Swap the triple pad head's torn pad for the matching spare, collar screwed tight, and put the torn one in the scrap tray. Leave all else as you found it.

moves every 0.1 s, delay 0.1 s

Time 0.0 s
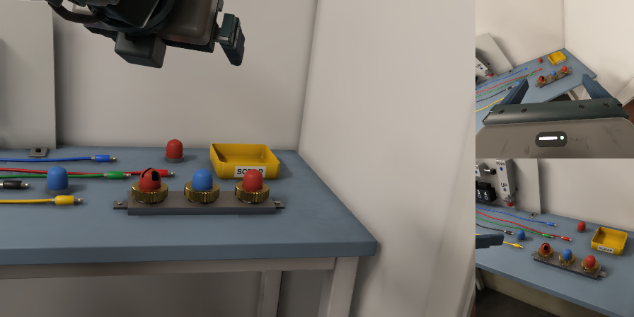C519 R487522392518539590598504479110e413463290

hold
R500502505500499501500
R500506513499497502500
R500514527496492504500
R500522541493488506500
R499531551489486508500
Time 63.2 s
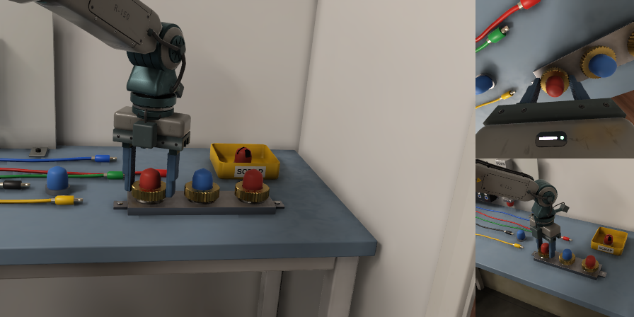C519 R472589455500600500598500480069e437503380

hold
hold
hold
R500500500500493500500
R500500500500484500500
R501499500500468500500
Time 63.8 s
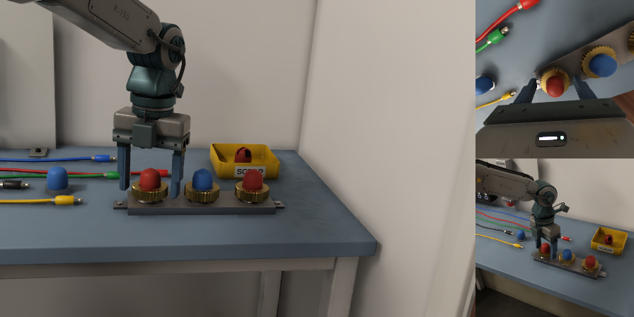C519 R472590455500600500599500484074e437503380

R500499500500453500500
R501500500500445500500
R500501500500442501500
R500500500500441501500e518498495
R500500499500441501500
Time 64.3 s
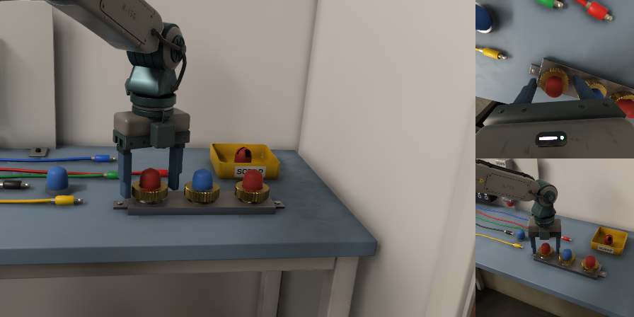C519 R472590456500600500575500566074e442502378

R500500499500441501500
R500500500500441501500
R500500500500442501500
R500500500500442500500
R500500500500441500500
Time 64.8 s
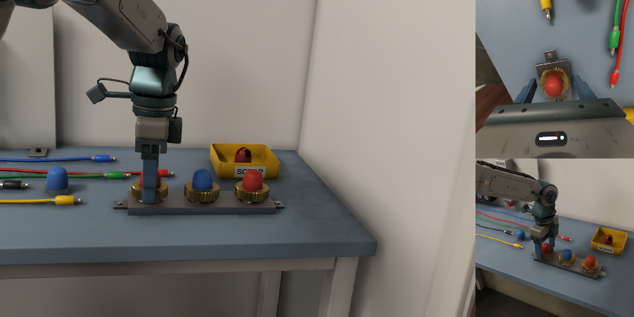C519 R472589455500600500479500598074e450502376

R500500500500441501500
R500500500500441501500
R500500500500441501500
R499500500500441501500
R500500500501442501500e517504495
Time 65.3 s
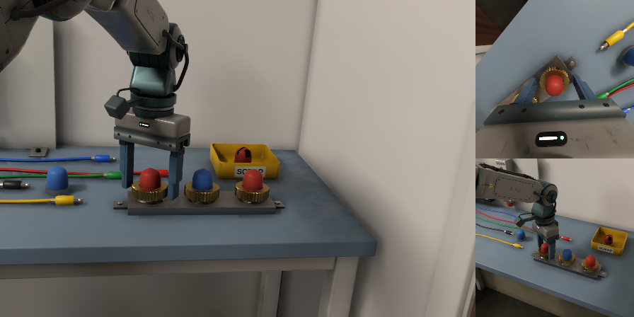C519 R472589455500600500404500529074e457503374

R500500500501441500500
R500500499500441500500
R499500500500441500500
R501500500500442501500
R501499500500441501500
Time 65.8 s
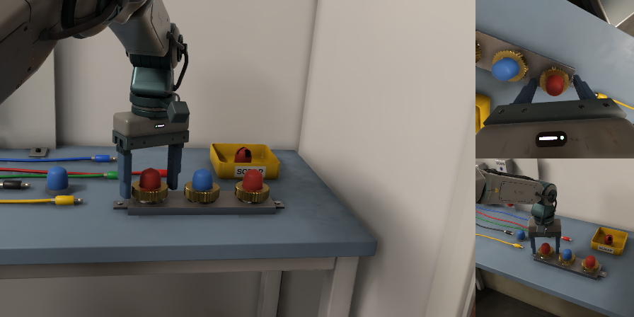C519 R472589455500600500428500431074e464505372

R500500500500441500500
R499500500501441500500
R499500500501441501500e515508496
R501500500500441501500
R501501500500442500500
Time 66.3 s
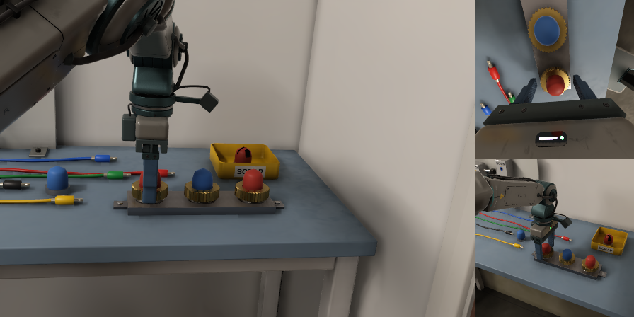C519 R472589455500600500525500403074e471508371

R499500500501442500500
R499500499500442501500
R500499500500446501500
R500500501500453500500e510510498
R500500500500467500500
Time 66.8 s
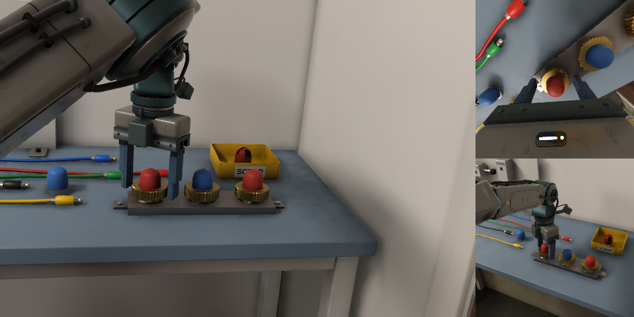C519 R472589456500600500595500470074e476513370

R500500500500482500460
R501500500500493500460
R500500499500498500460
R500500500500500501490
R500500500500500501490
R499500500500500500490
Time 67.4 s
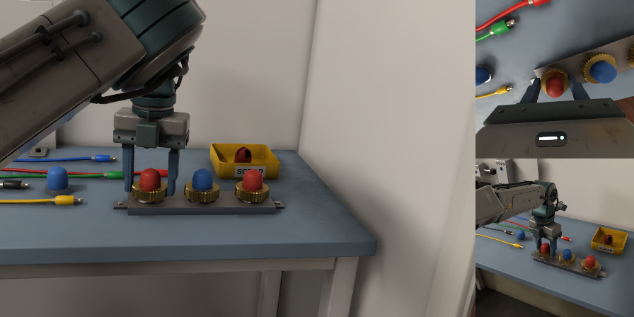C519 R472589456500600500600500494057e478515370

hold
hold
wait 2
R500500500500507500500
R500500500500516500500
R500500500500532500500
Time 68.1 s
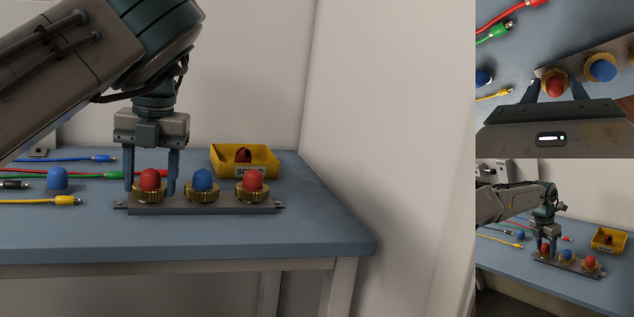C519 R472589456500600500599500487057e478515370

R500500500500547500500
R499500500500556500500
R499500500500558499500
R499500500500559499500
R499500500500559499500
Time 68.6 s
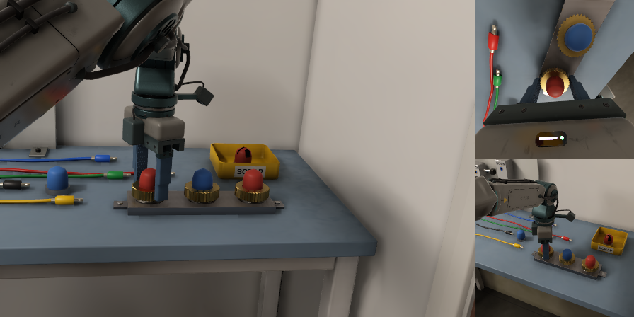C519 R473589455500600500553500415057e474511370

R499500500499559500500e490494503
R499500500499559500500
R499500500499559500500
R499500501499559499500
R499500501499559500500
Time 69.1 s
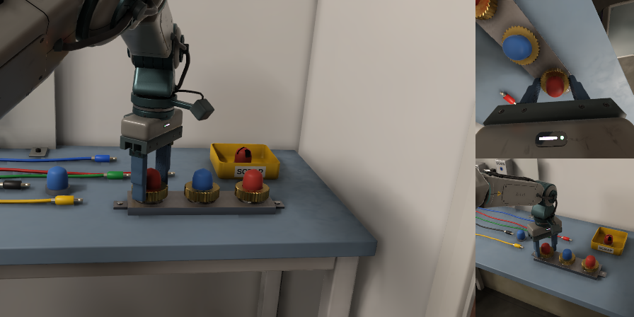C519 R473590455500600501461501408057e468506371

R499500501499559500500
R499500501500559500500
R499500501500559500500e489497503
R500500501500560500500
R500500502500560500500
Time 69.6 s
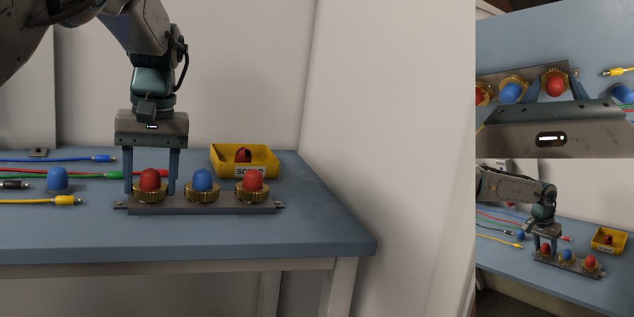C519 R472590455500600500400500500057e461503373

R500500502500559499500
R500500502500559499500
R500500501500559499500
R501500501499559499500
R501500501499559499500
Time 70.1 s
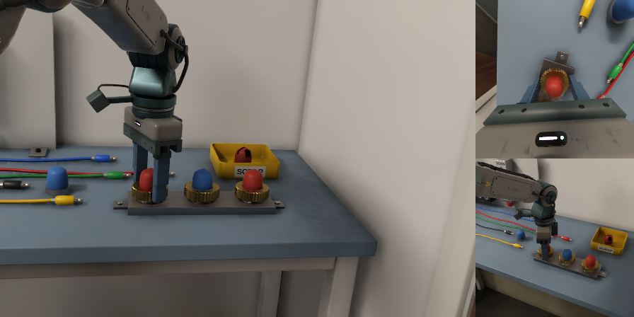C519 R472590455499600500452499587057e453502375

R501500501499559499500e488500505
R501500501499559499500
R501500500499559499500
R501500500499559499500
R501500500499559500500
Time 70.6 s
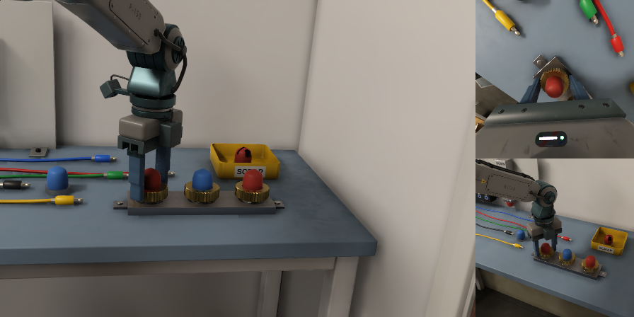C519 R472590455500600501553499585057e446501377

R501500500499558500500
R501500500499555500500
R500500500499545500500
R500500500500535500500
R500500500500525500500
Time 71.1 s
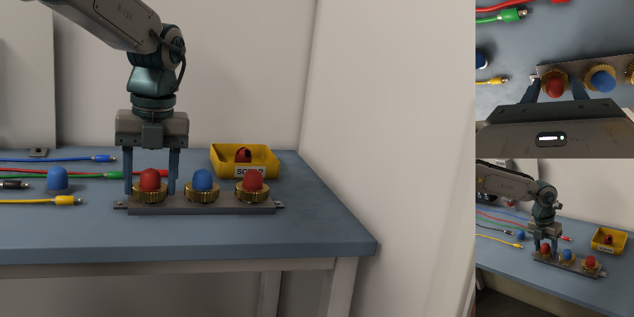C519 R472590456500600500599500515057e439502379

R500500499500519500500
R500500499499513500500
R500500499500508500516
hold
hold
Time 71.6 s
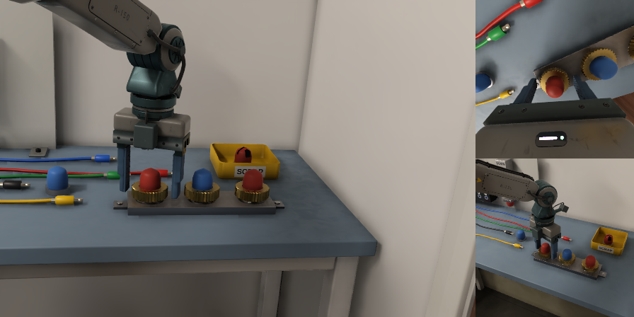C519 R472590455500600500599500485074e437503380

hold
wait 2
R500495500
R500488500
R500475500
R500464500
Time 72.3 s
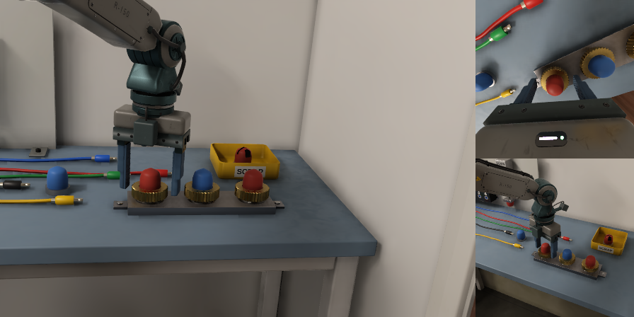C519 R472588455500600500599500484074e437502379

R499459496504500499500e498478482
R498460492509500497500e494467472
R496467486515500495500e487456460
R494474482520500494500
R493480478523500493500
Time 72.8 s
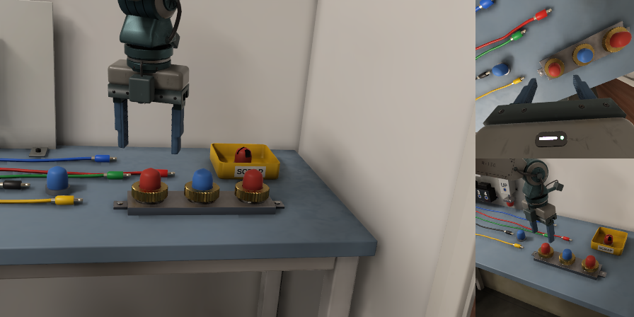C519 R471569452504599513599498484074e434488368

R493482476524500492500
R493484476524500492500
R493485478523500493500
R494487481519500494500
R496490486514500495500
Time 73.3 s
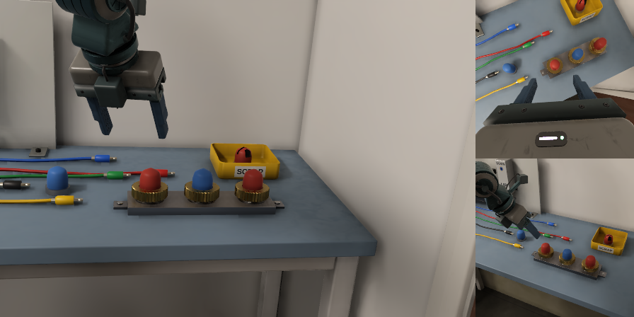C519 R468560441515584552598493483074e429469339

R497494492509500497500
R499497496
hold
R500500500500500500500
hold
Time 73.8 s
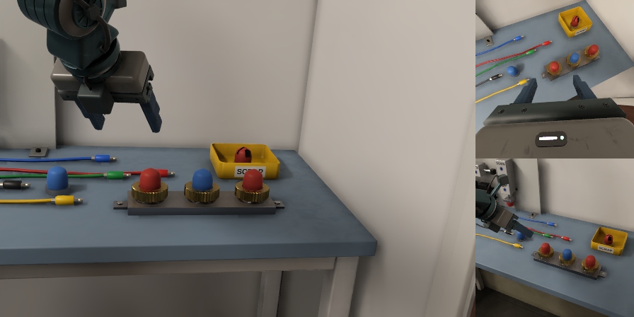C519 R466557436519575564598491481074e429465330

hold
hold
hold
hold
hold
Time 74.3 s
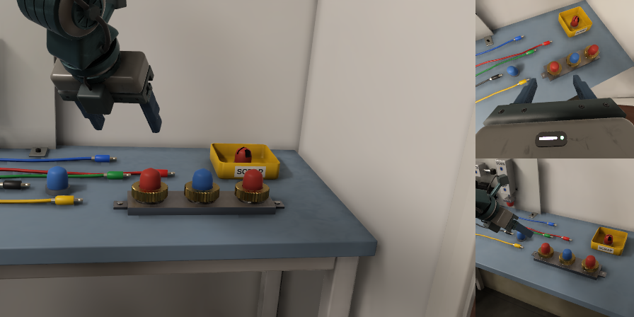C519 R466557436519574564598491481074e429465330

hold
